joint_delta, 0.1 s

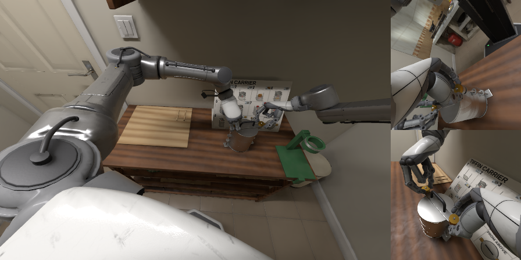R joints 98 45 -131 81 9 33 106, 660 -81 175, -30 17 -94, 50 87 0, 33, tips 14 26 134, 26 74 135, 7 75 135, -10 43 71. L joints 76 50 -75 104 120 -58 -90, 575 47 176, 22 -26 -94, 77 64 0, 18, tips 16 -32 133, 26 -67 135, 6 -66 135, -11 -47 60. Torso joints 726. Base. Head 25 51. Camera 126 32 659, 57 27 -78, 43 -90 0

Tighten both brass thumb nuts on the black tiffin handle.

R500500500501500499500482t502510501i500489500m500489500r500500500 L500501500501499500500485t491471488i497516494m500514494r500501500 B500500500
